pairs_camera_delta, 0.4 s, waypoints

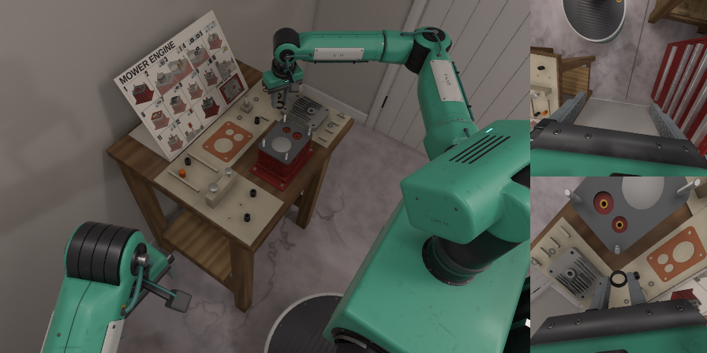R 46 -232 1155, -5 55 83, -90 34 -28, 29. L -200 209 622, -4 55 83, -57 67 -47, 110. Base. Camera 971, 4 -55 -83

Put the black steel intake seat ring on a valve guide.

R: position x=+42 y=+61 z=-59 rotation rx=+0.5 ry=-8.2 rz=-12.9 grip=-28 | L: position x=+0 y=+1 z=+0 rotation rx=+0.0 ry=+0.0 rz=+0.0 | base forward=+1 left=+0 turn_left=+0.0
